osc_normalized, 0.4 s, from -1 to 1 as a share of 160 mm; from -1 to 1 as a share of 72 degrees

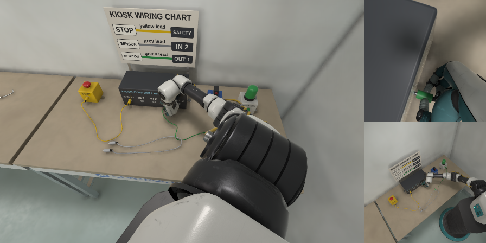R 453 -531 36, 75 -6 -66, -64 -29 -71, 3, tips 17 34 106, 19 58 107, 7 46 62, -10 44 55, -22 42 50. Base. Head -57 53. Camera 32 -67 727, 33 -50 -80, -84 -55 0

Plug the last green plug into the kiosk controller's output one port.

[0.025, -0.038, 0.000, 0.023, 0.013, -0.023, 1.00, 0.006, 0.055, -0.045, 0.013, -0.049, -0.039, 0.000, 0.000, 0.000, 0.000, 0.000, 0.000, 0.000, 0.000, 0.000, -0.002, 0.001, 0.000, 0.000, 0.000]
